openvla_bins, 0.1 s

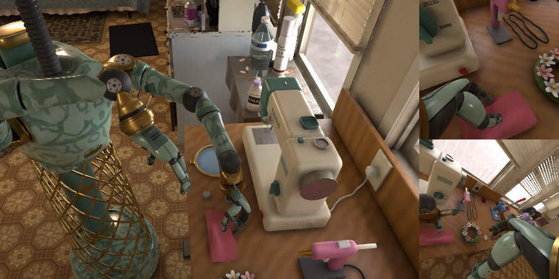R -84 68 631, -2 71 70, 77 46 -44, 81, tips 13 -10 103, 18 89 104, 3 90 105. L 56 245 861, -43 89 15, -79 -29 -54, 14, tips 12 -20 104, 13 -58 105, 5 -36 61. Camera 808, 2 -71 -70

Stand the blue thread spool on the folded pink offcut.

128 128 128 128 128 128 255 128 128 128 128 128 128 128 128 128 130 127 126 128 128 128 47 128 128 128 128 128 128 128 128 128
